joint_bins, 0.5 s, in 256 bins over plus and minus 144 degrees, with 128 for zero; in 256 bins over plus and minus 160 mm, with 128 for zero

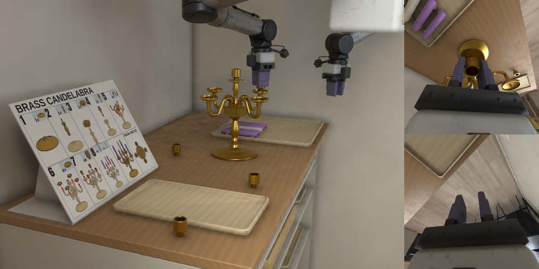R joints 68 66 -109 131 56 -68 78, 314 -289 1049, 0 0 -100, -8 -100 0, 28. L joints 78 13 -103 99 76 -76 -24, 441 -22 1096, 0 0 -100, -93 37 0, 29. Torso joints 579. Base. Camera -547 1145 1321, 71 -65 -26, -67 -74 1

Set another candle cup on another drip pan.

128 128 128 128 128 128 128 76 128 128 127 128 129 128 128 118 128 128 128 128
